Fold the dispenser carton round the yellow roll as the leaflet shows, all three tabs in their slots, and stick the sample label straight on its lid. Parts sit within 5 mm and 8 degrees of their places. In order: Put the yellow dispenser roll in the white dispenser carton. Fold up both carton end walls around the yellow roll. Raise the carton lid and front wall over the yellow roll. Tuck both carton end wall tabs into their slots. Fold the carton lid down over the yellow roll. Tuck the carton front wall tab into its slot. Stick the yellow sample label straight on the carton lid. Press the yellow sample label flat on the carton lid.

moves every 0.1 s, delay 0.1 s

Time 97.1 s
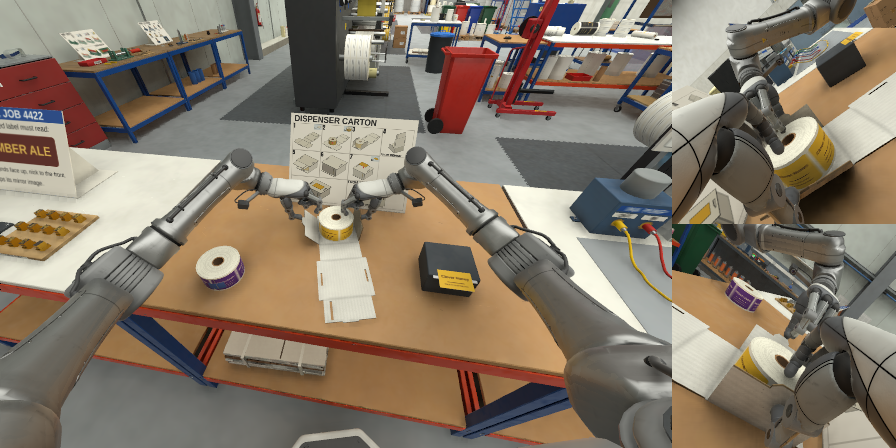C544 R514631396459591497409459492021t515525623i517577624m507547580r489543571e593598324 L480627392541591503409541493026t514481623i517424624m507453580r489456571e405596312

L505504500t501494501
Ri500497500 L506503500t501493501
L509502500t501492500
Rt500501499 L511501500t501492500
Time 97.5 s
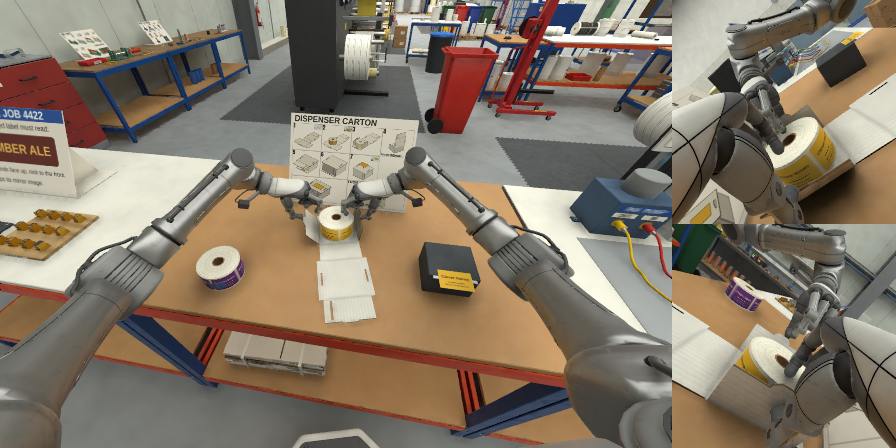C544 R514632396459591497409459492020t516525623i517577623m507547580r489543571e593598324 L481627392541591504409541493023t515478623i517424624m507453580r489456571e405596312

L512502499
L512502499t501496501
L513503498
L513504498t500501502
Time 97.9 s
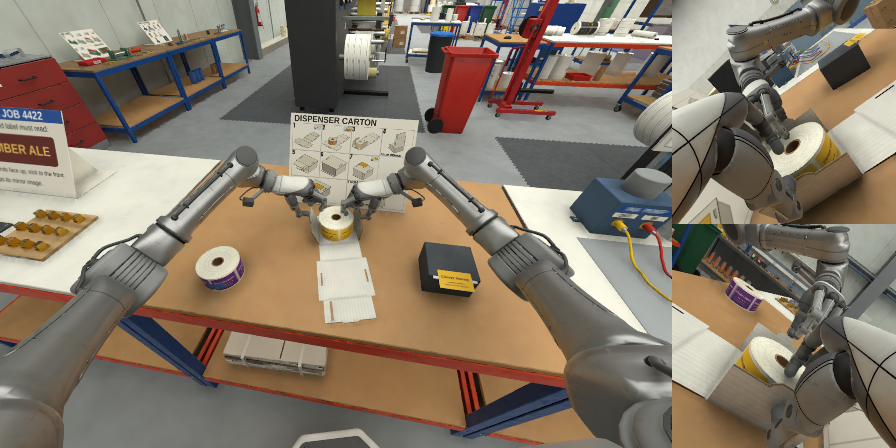C544 R514632396459591497409459492020t516526622i517577623m507547580r489543571e593598324 L484625393541591504409541493014t516470621i517424624m507453580r489456571e407595313

Ri500496501 L512505498t499503503
L511505499t499506503
L510506499t498508503
L508507499t498510504
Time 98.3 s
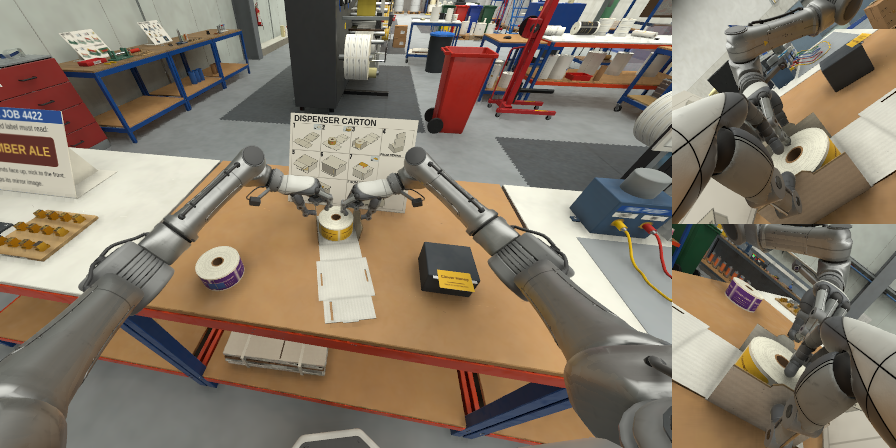C544 R514632396459591497409459492021t516525622i517577624m507547580r489543571e593598324 L489625393541591504409542493011t517467621i517424624m507453580r489456571e409595314

L506507499t498512504
Ri501495500 L505507499t497513504
L505508499t497514504
Rt500501500 Lt497514504
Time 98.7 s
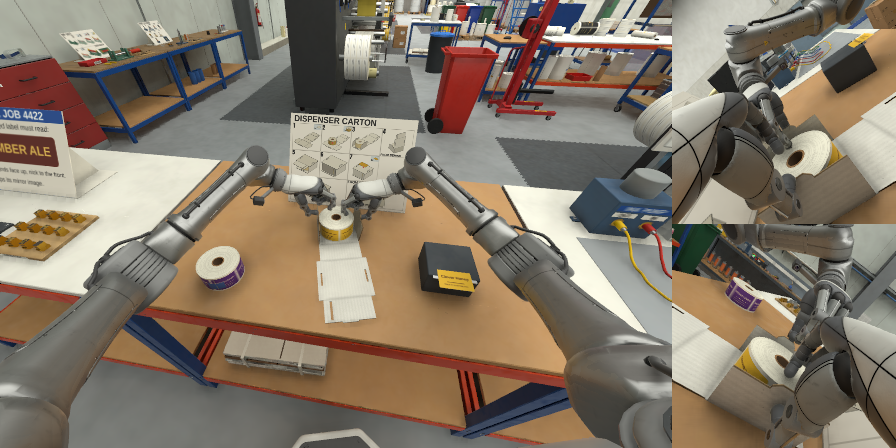C544 R514632396459591497409459492020t516525622i517576624m507547580r489543571e593598324 L491625393541591504409542493014t517469621i517424624m507453580r489456571e411595315

Lt497514504
Lt497514504
Lt497515504
R500505499 L500509499
R500503499 L498509499t497516504
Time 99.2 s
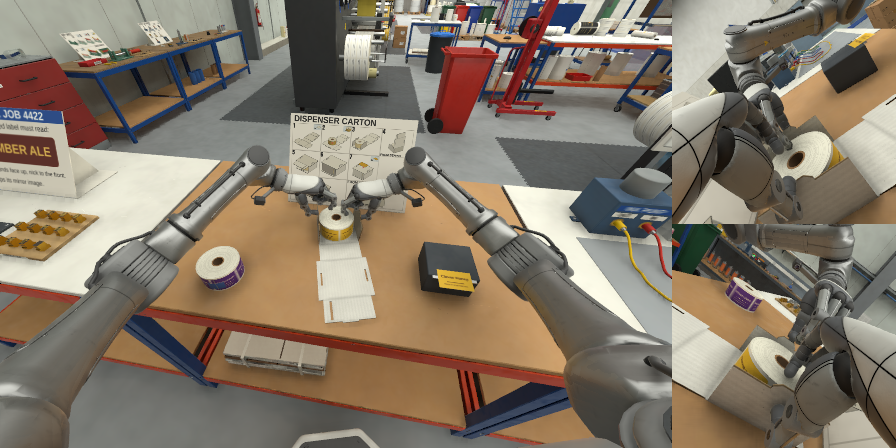C544 R514632396459591497409459492020t516525622i517576623m507547580r489543571e592598324 L491624394541591504409541493016t516471621i517424624m507453580r489456571e411595315

R500501499 L494509498
R501499499 L491508498t497517504
R502497499t500501500 L490508498
R504495500 L491508498t497516503
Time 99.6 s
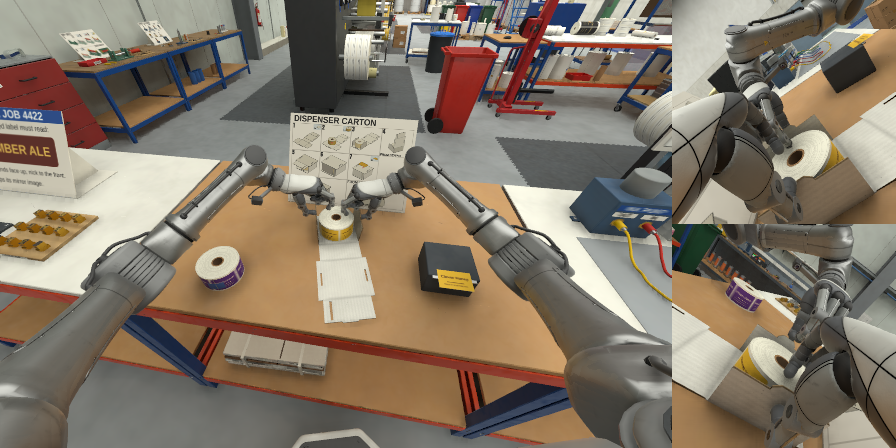C544 R514631396460591497409460492020t516525622i517575624m507547580r489543571e593598324 L489624393541591504409541493018t516473621i517424624m507453580r489456571e409595314

R506493501i500500499 L491508499
R508493501i499502499 L490507499t498511503
R509493501i499503500 L490504499t499504502
R510491499 L488498498t500497501
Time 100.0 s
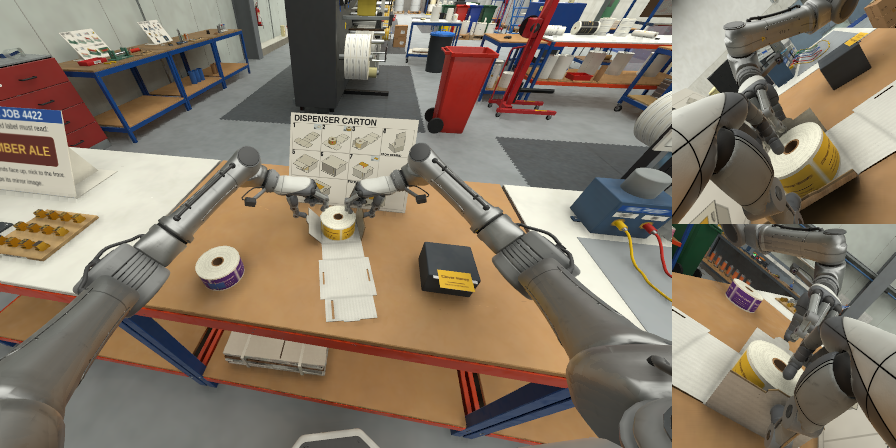C544 R516629396460592497409460492019t515525622i518573623m507547580r489543571e595597323 L485626392541591503409541493032t513488623i517424624m507453580r489456571e407596312

R511489498 L486494497t502490499
R511488499t500501500 L486491497t502488498
R510487500 L487490497t502490498
R509488500 L489491497
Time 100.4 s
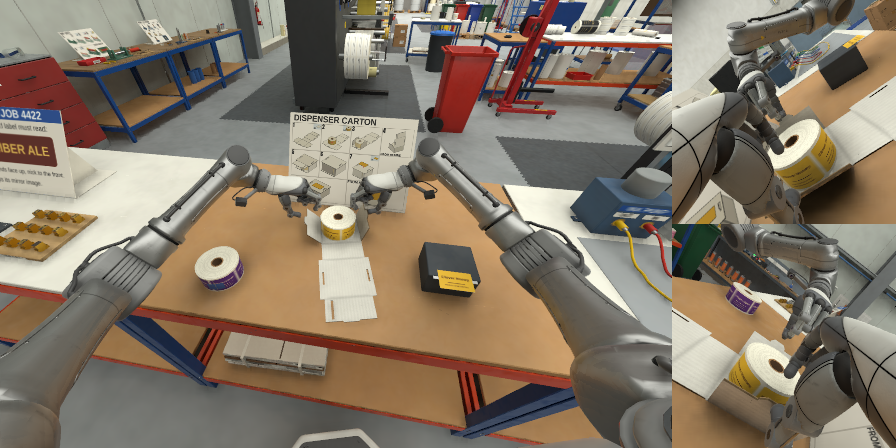C544 R521625396460592497409460492020t516525622i517576624m507547580r489543571e598595323 L479624392542591504409542493025t515480623i517424624m507453580r489456571e403596311

R506490499 L493493497
Rt500499500 L497496498
hold
hold
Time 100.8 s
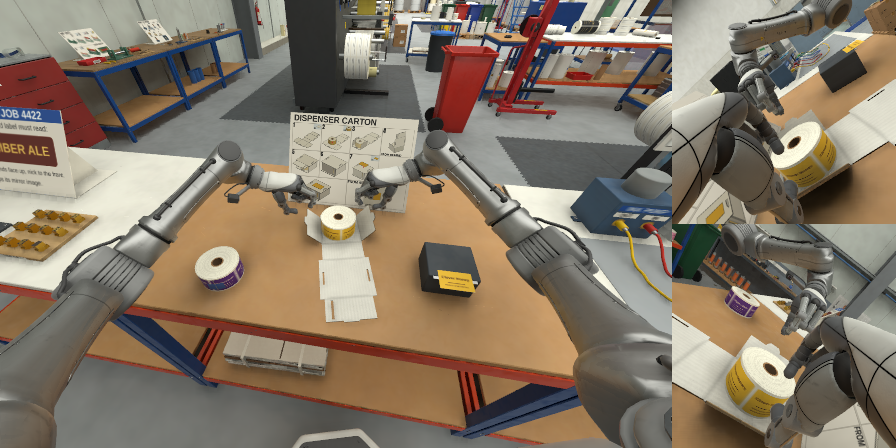C544 R524621396460592497409460492019t516526622i517576624m507547580r489543571e599593323 L476621391542591504409542493019t516475622i517424624m507453580r489456571e401595310

hold
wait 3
L501500499
hold
hold
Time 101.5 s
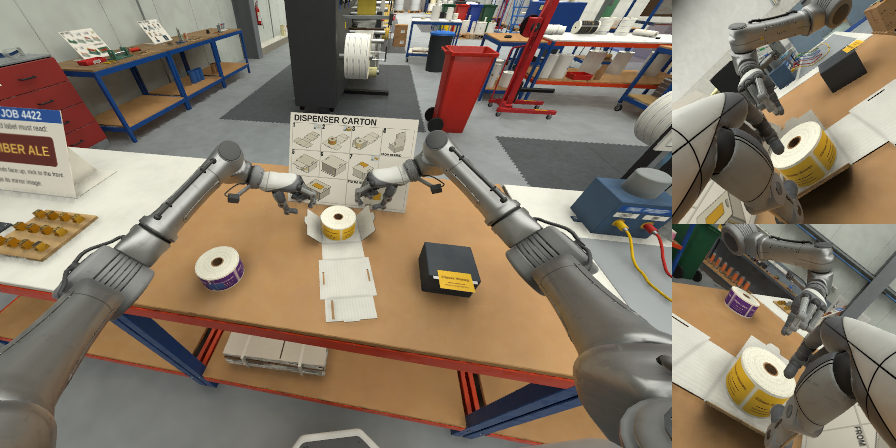C544 R524621396460592497409460492020t516525622i517576624m507547580r489543571e599593323 L477622391542591503409542493019t516475622i517424624m507453580r489456571e401595310

hold
Li503505502
Li504510497
Li504510496
Li503510496
Li502509495
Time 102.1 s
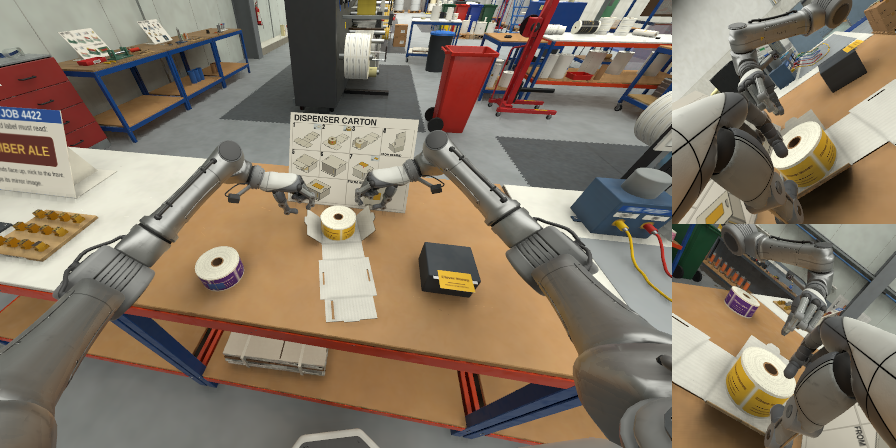C544 R524622396460592497409460492020t516525622i517576624m507547580r489543571e599593323 L477622391542591503409542493015t516475622i521433622m507453580r489456571e401595310

Li501509495
Li500509494
Li500508494
Li500508494
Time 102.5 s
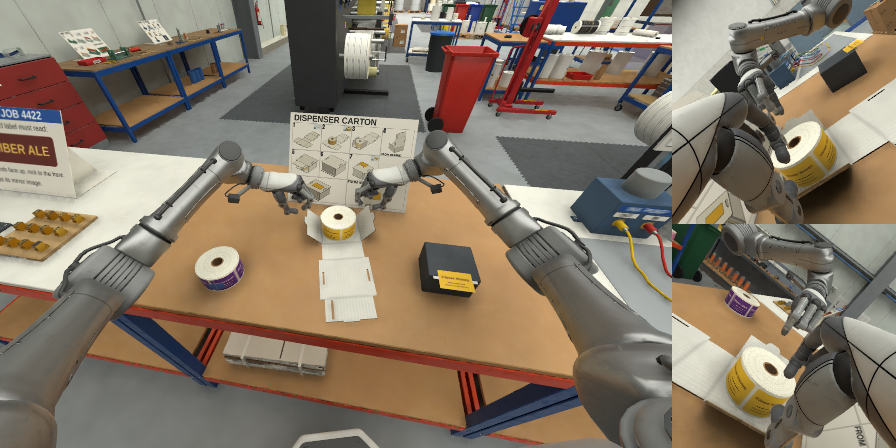C544 R524622396460592497409460492020t516525622i517576624m507547580r489543571e599593322 L477622391542591503409542493010t516475622i523444616m507453580r489456571e401595310

Li499508493
Li499507493
Li500507493
Ri503495502 Li499506492
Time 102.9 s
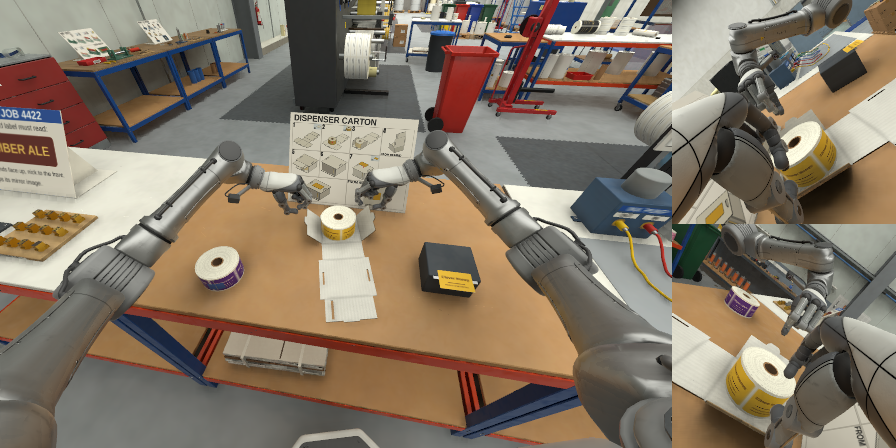C544 R524622396460592497409460492020t516525622i517576624m507547580r489543571e599593322 L477622391542591503409542493004t516475622i522454608m507453580r489456571e401595310

Ri503494501 Li499506492
Ri504490497 Li499505492
Ri503490496 Li499505492
Ri502490496 Li500504492
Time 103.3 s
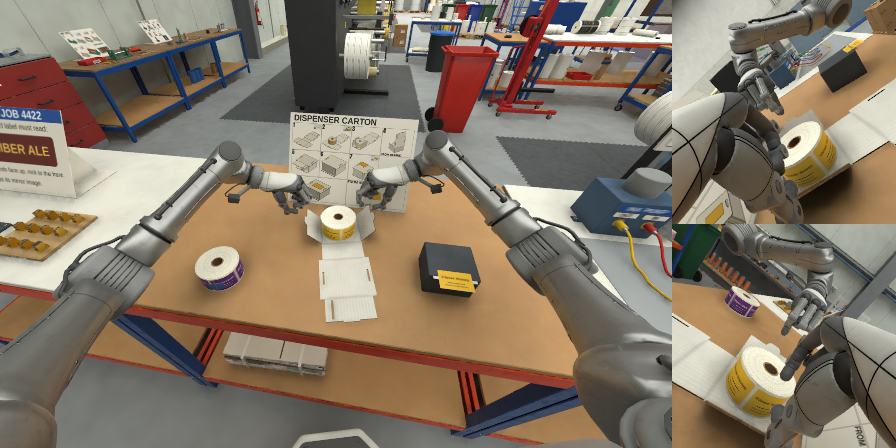C544 R524622396460592497409460492017t515525622i520569624m507547580r489543571e599593322 L477622391542591503409542493001t516475622i521462598m507453580r489456571e401595310

Ri501491495 Li500504492
Ri501491495 Li500502494
Ri500491494 Li500500495
Ri500492494 Li500499496
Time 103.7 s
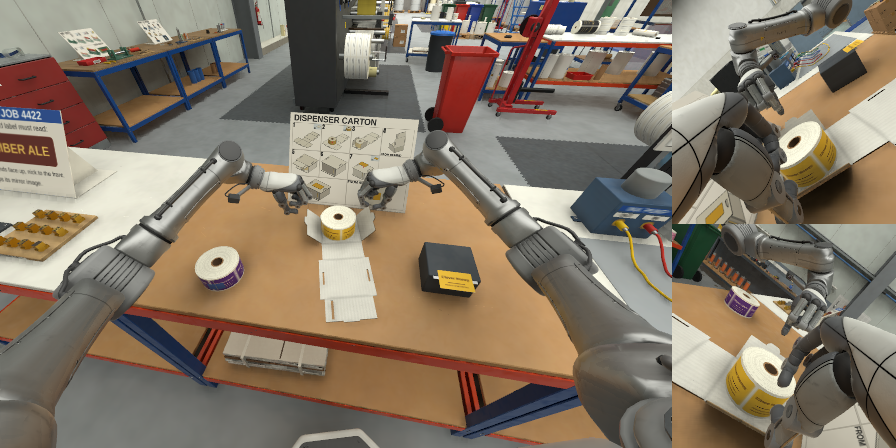C544 R524622396460592497409460492011t515525622i523557618m507547580r489543571e599593322 L477622391542591503409542493000t516474622i521467588m507453580r489456571e401595310

Ri499492494 Li500499497
Ri499492493 Li500499497
Ri499493493 Li500499497
Ri499493493 Li500499497
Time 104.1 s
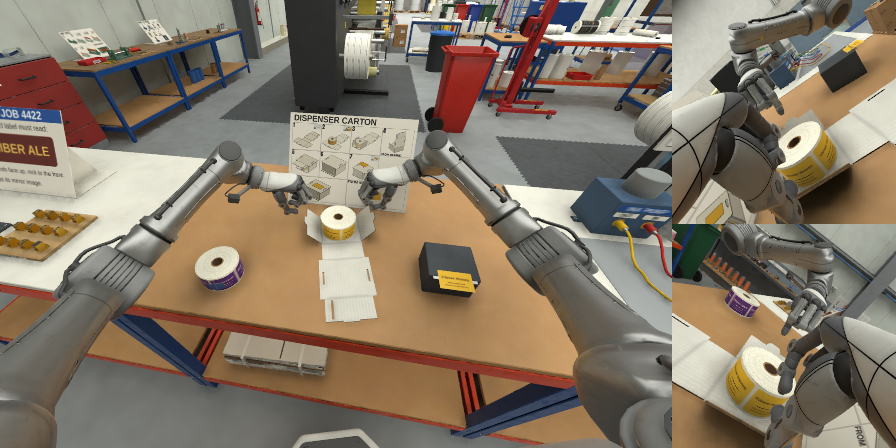C544 R524622396460592497409460492006t515525622i522546610m507547580r489543571e599593322 L477622391542591503409542493000t516474622i521465583m507453580r489456571e401595310

R500499498i499494492 L500499497i500499497e500497502
R502499492500500499500i499494492 L501499491500500501500i500498497
R504498484i499495492 L501499484i500498497
R506497475501500498500i500495492 L504498475499499502500i500498497
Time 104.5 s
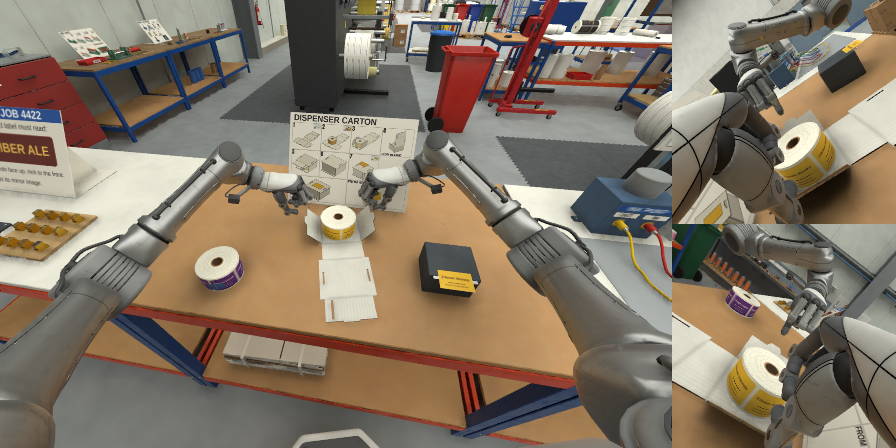C544 R524622395461592497408461492002t515525622i521538600m507547580r489543571e600594322 L477622390541591503409541493000t516474622i521464579m507453580r489456571e400594309

R507498468501499497500i500496492 L506498470499499502500i500498497
R507498467500499497500i500498494e522502484 L507499468500500503500
R504499468500499498500i500499495 L507500469500500503500i501498497
R502499469500499498500i500500496 L507501469499500503500
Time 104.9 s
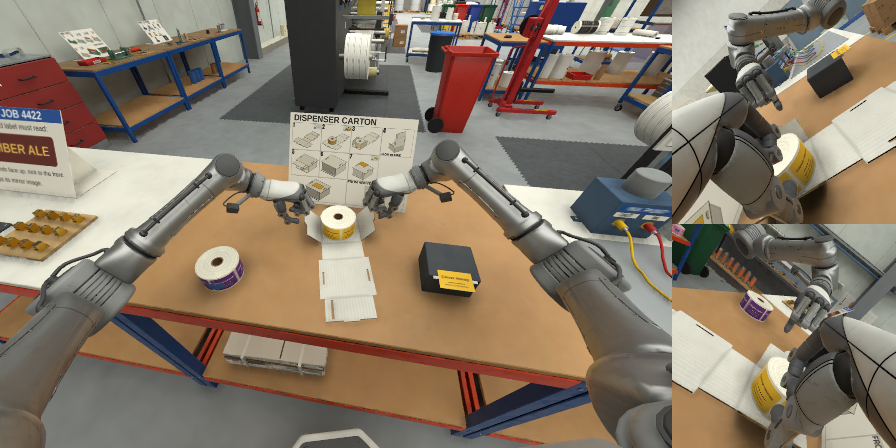C544 R527621383464593498407464491000t515525622i521533590m507547580r489543571e610596315 L479621379538593503408538492001t516474622i521461575m507453580r489456571e393597304

R500500469499500497500i500501497 L509502469499500502500i501498498
R498503467499500496500i500501497 L510505468499500503500i500498498
R495507466500499496500i500501497 L512508467499500503500i500498498
R495511466500499496500i500501497 L511511468499500503500i500498498
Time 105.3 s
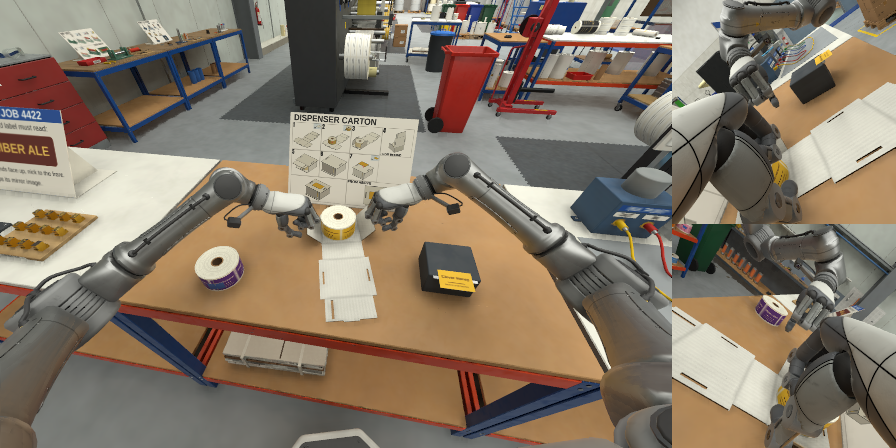C544 R528621370469595498405469491000t515525622i521534586m507547580r489543571e618596308 L483623366533594503406533491002t516474622i522459573m507453580r489456571e389600298

R496513467500500496500i500501497 L510513469500500503500i500498498
R495515469500500496500i500501497 L510515471500500503500i500498498
R494516470500500496500i500501497 L511516473500500503500i500498498
R495516475500500496500i500502497 L509515477499501503500
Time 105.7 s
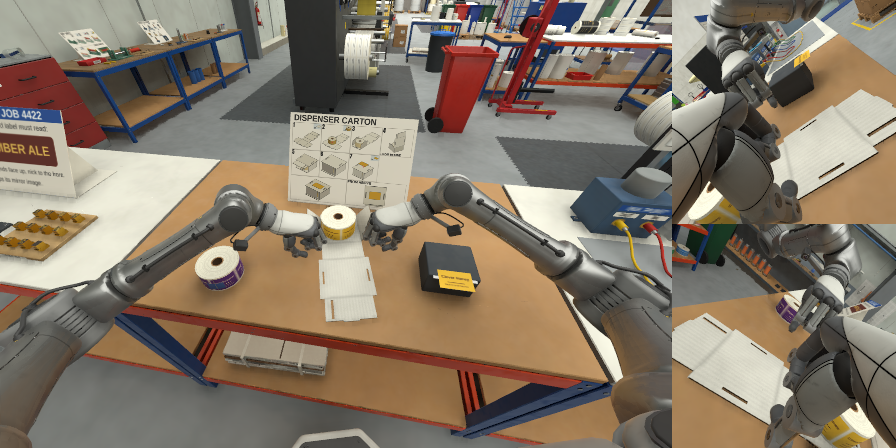C544 R526627357475597498404475491000t515525622i521535582m507547580r489543571e623599301 L487629353529596502405529490003t516474622i522456570m507453580r489456571e387605294

R495515480500500497500i500502497 L507514481499501503500
R495513485500500497500 L505512485500500503500
R495512487501499497500i501502497 L505511487
R496511489 L504510489500500501500
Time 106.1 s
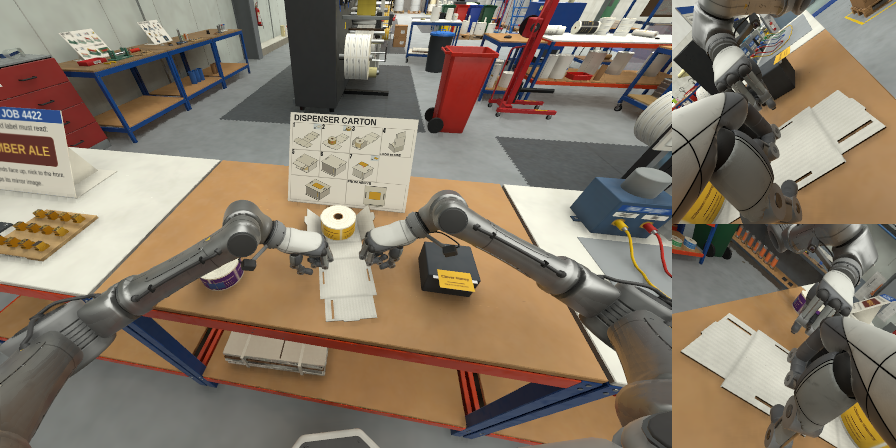C544 R524634348480598499402480491001t515525622i521537578m507547580r489543571e624602298 L491635345524597502403524491004t516474622i522455569m507453580r489456571e387608291

R497510490500500498500i501502497 L504510491500500501500
R499507494500500498500i500502498 L503507494500500501500
R500505496500500498500i500502498 L502504496500500501500
Ri500502498 L500502498
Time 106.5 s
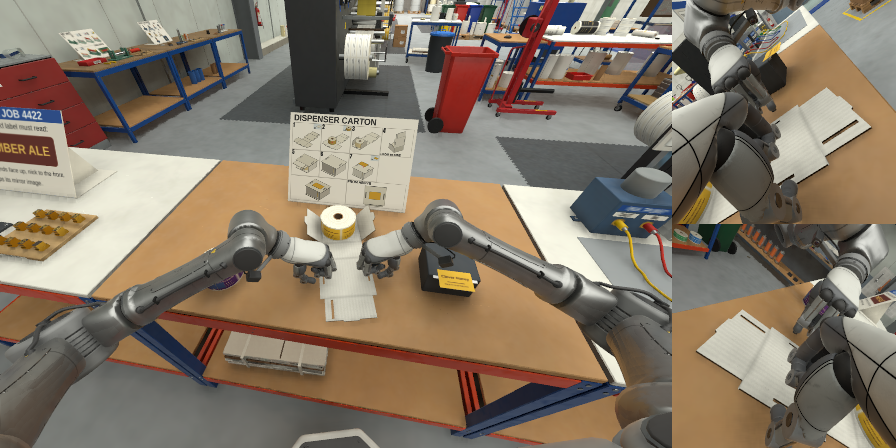C544 R523638345483599499402483490002t516525622i522539575m507547580r489543571e624604296 L492639342523597501403523490004t516474622i522455569m507453580r489456571e388611289

Ri500502498
R499499499i500502498
Ri500502498
Ri500502498
Ri501502498
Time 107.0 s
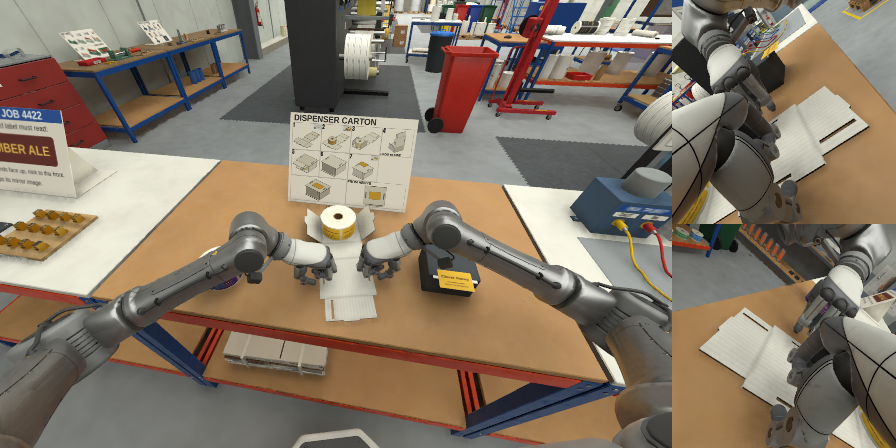C544 R523639344484599499402484490004t515525622i522543571m507547580r489543571e624604296 L492640341522598502403522490004t516474622i522455569m507453580r489456571e388611289

R499500499i501502498 L500500499
R498501499 L501502500
R497503499 L501503499
R496503499 L501503499500500501500
R497503499 L501504499
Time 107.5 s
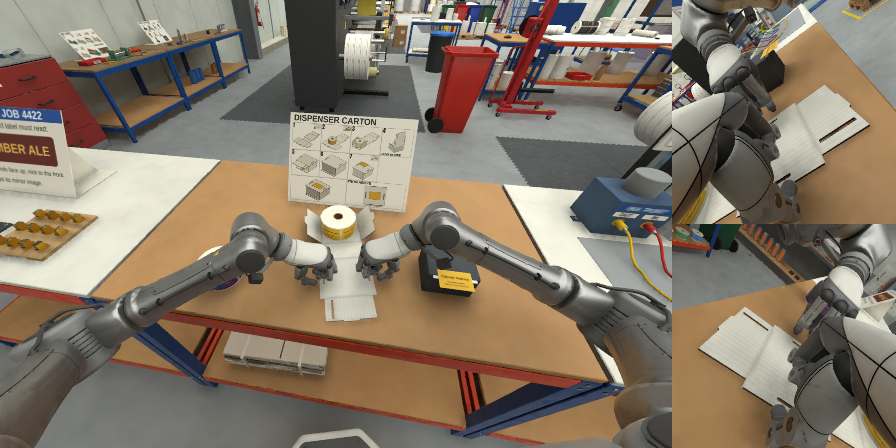C544 R523640344484599499402484490005t515525622i523545569m507547580r489543571e623604296 L493641341522598501403522491004t516474622i522455569m507453580r489456571e389612289

R498503499 L502504500
R499503499 L501503500
hold
hold
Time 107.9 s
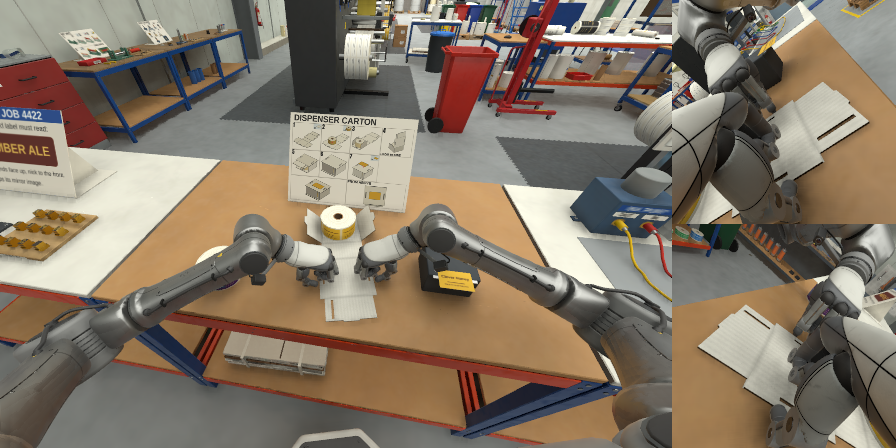C544 R522642344484599499402484490005t516525622i523545569m507547580r489543571e622605296 L493643342521598501403521490004t516474622i522455569m507453580r489456571e390612289

R498500499 L501500499
R496500499 L502500499
R496499499 L503500499
R496499499 L503500499
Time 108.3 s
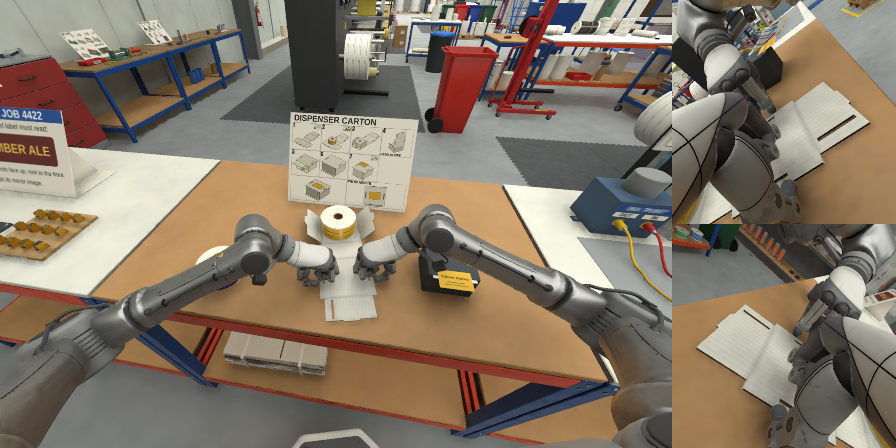C544 R521642344484599499402484490005t516525622i523545569m507547580r489543571e622606297 L494643342521598501403521490004t516474622i522455569m507453580r489456571e390612290

R496499499 L503500499
R496499499 L503500499
Rt500501500 L503500499
R497500499
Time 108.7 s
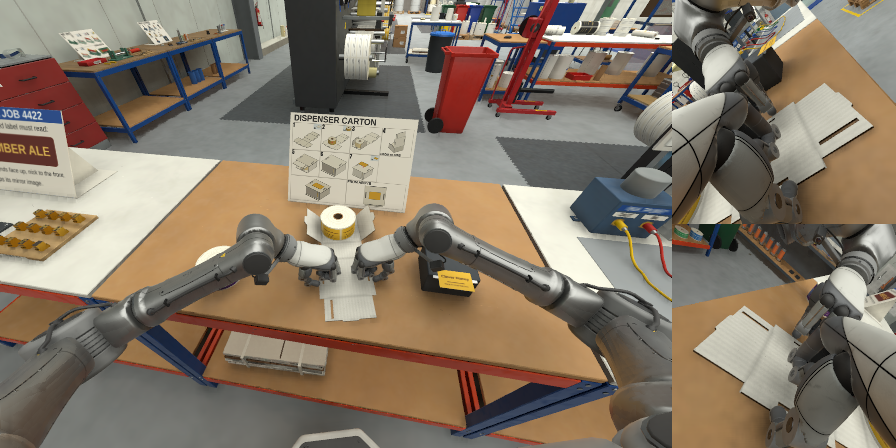C544 R520642344484599499402484490007t515523623i523545569m507547580r489543571e621606298 L495642342521598502403521490005t515475622i522455569m507453580r489456571e391613290

R497500499
R497500499500500501500 L502501499
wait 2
R497499499 L502500499
R497498499 L502498499
R497495499 L502495499
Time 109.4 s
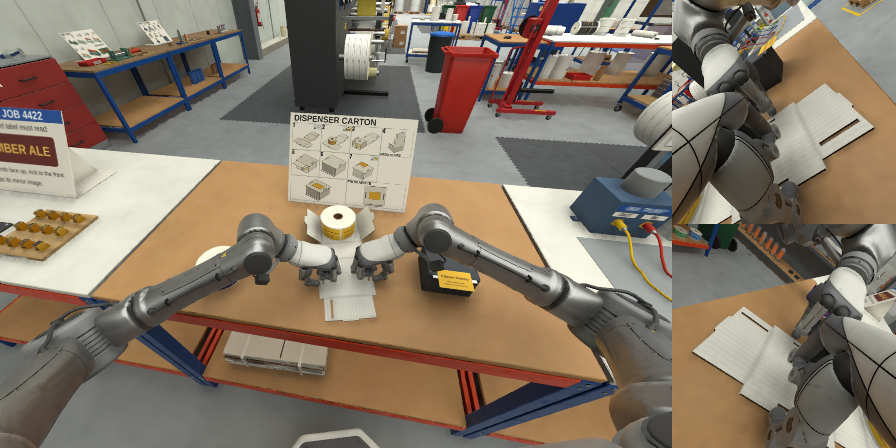C544 R520641344484599499402484491007t515523623i523545569m507547580r489543571e621606298 L495642342521598502403521490006t515476622i522455569m507453580r489456571e391612291

R498492499 L502491499
R498489499 L502488499
R498487499 L502487500
R498485500500500501500 L502485501501501498500
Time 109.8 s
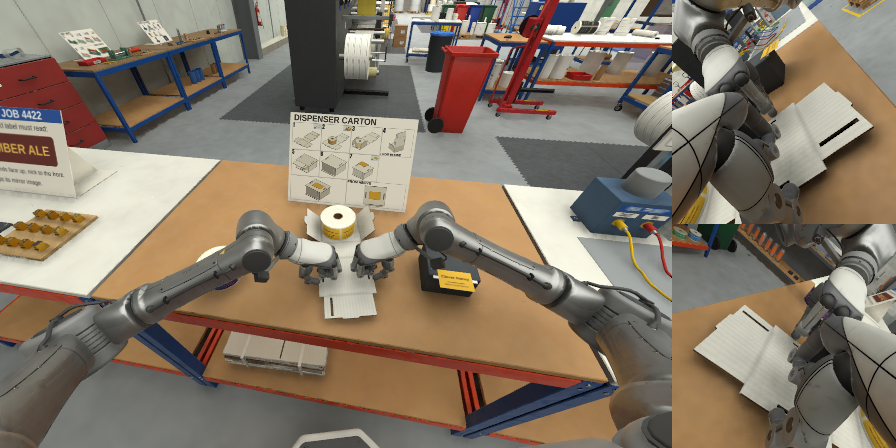C544 R520639344484599499402484491008t515522624i523545569m507547580r489543571e621605298 L495639342521598501403521490007t515477623i522455569m507453580r489456571e391611291

R497483501500500502500 L501483502501501497500
R498482502500500503500 L501482503500500497500
R498482503500499503500 L501481504500500497500
R498482504500499503500 L501481505500500497500
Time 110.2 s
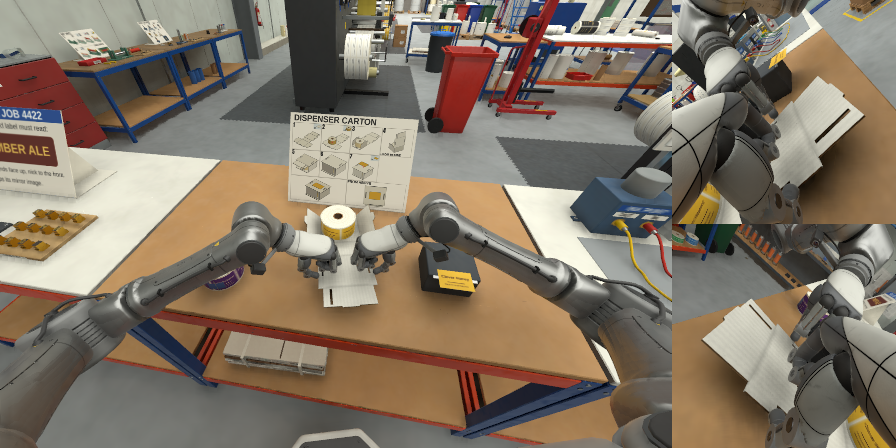C544 R519633345482598499402482491008t515522624i523545569m507547580r489543571e622603299 L495633343523597502403523491007t515478624i522455569m507453580r489456571e390609293

R499483505500500503500 L499483506500500496500
R500484506500500503500 L498484505501500496500
R499485505500500504500 L498486504501500496500
R499489504499500503500 L498490503
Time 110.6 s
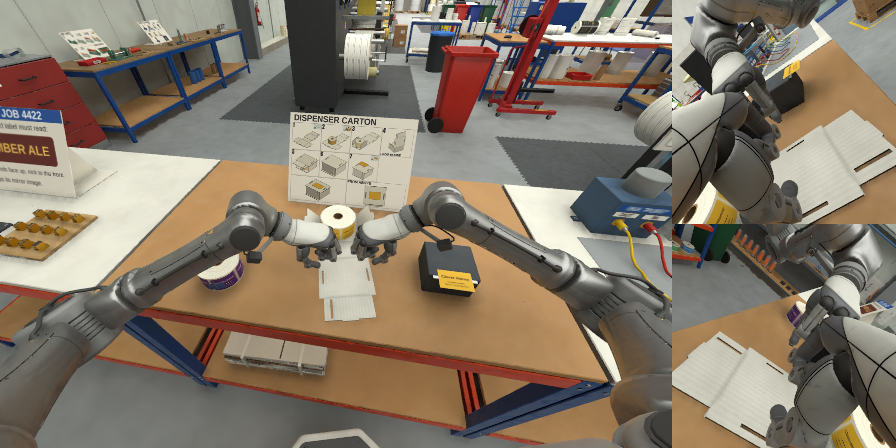C544 R519626347477597499403477490005t515525622i523545569m507547580r489543571e622600301 L496626346528596502405528491004t516475622i522455569m507453580r489456571e390606295

R500493503499500502500 L498494502500500498500
R500496501500500502500 L499497501
L500499499500500499500
L500499499
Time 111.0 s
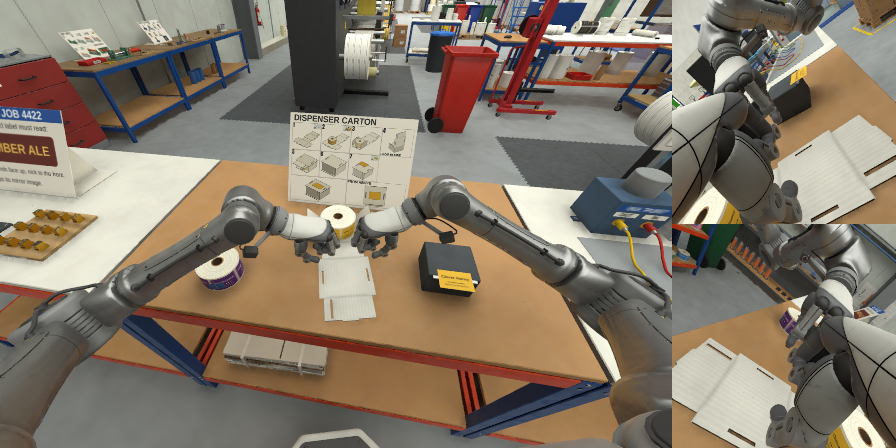C544 R518622349473596498404473491005t515525622i523545569m507547580r489543571e622600302 L495623347531595502405531491004t516475622i522455569m507453580r489456571e389606295

hold
hold
hold
R504498501 L500500499500500502500
R509497503500500502500 L501500500500501504500
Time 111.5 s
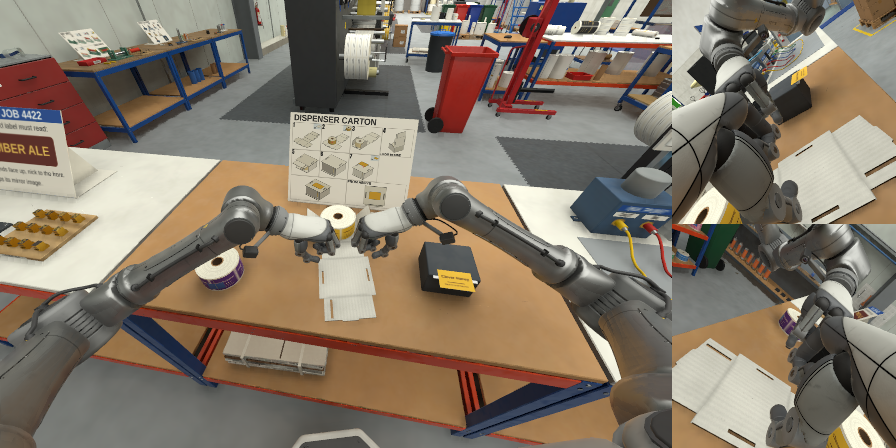C544 R519622349473596498404473491005t515525622i523545569m507547580r489543571e622600302 L495623347531595502405531491004t516475622i522455569m507453580r489456571e389606295

R515495505500500503500 L504501501500501506500
R519494507500501504500 L506503502500500507500
R520494508499501504500 L509505502500500508500
R519494508499500504500 L511506501500500508500
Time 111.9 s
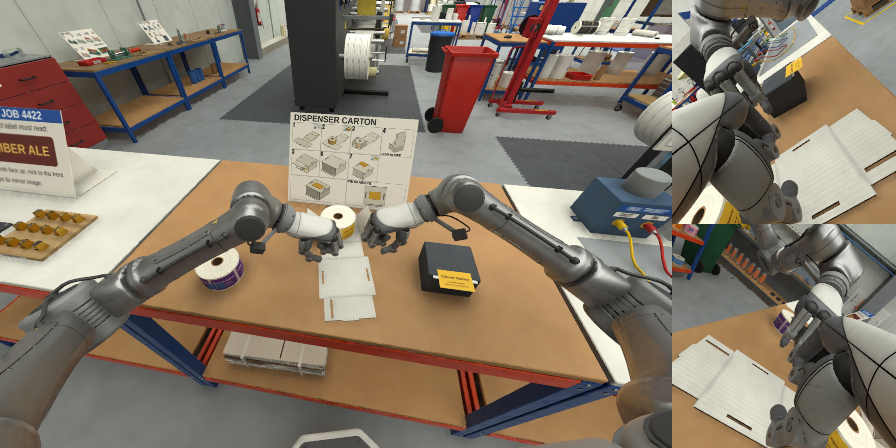C544 R525621352468595498406468492005t515525622i523545569m507547580r489543571e625599299 L497625348522597502403522491004t516475622i522455569m507453580r489456571e391603299

R518494509500500504500 L514507501500500508500
R518494510500500505500 L515507502499500508500
R518495512499500505500 L514507501499500507500
R518495513499500505500 L512508501500500506500
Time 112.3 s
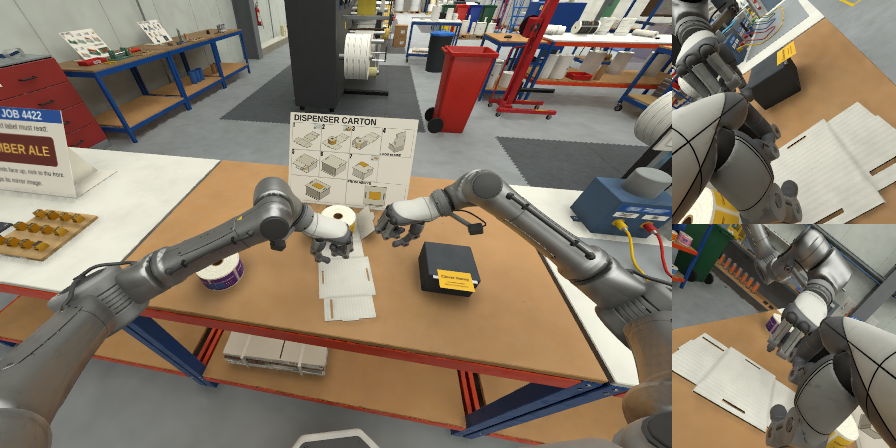C544 R533618357462592497408462492005t515525622i523545569m507547580r489543571e628598296 L502628349511599500401511491004t516475622i522455569m507453580r489456571e398601305

R515495512500500504500 L510508500500500506500
R513495511500500504500 L508507500500500505500
R510495509500500503500 L506505500501500503500
R507496506500500502500 L504504500501500502500
